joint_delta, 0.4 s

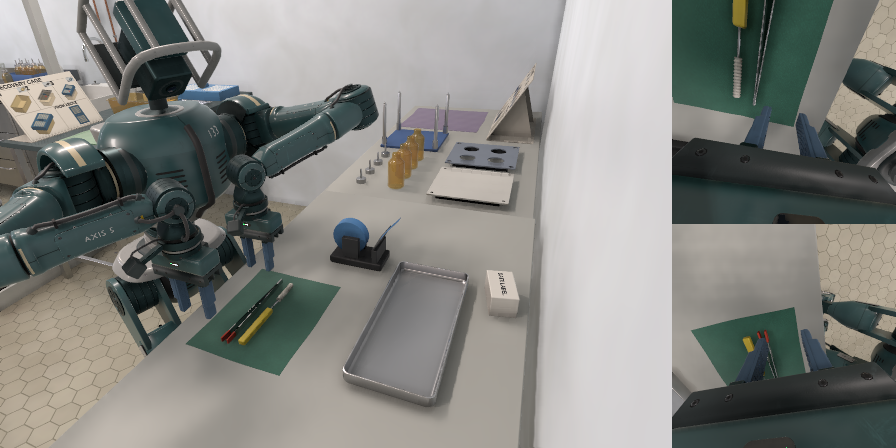R joints 93 55 -86 130 96 -94 -30, 339 -185 954, 0 0 -100, -96 -26 0, 47. L joints 105 15 -102 123 -81 76 30, 289 5 926, 0 0 -100, -96 -26 0, 36. Torso joints 353. Base. Camera 933 -485 1440, -57 67 -48, 77 63 -5

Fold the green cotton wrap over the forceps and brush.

R468485463512445537525491 L498499497500496498501500 T502
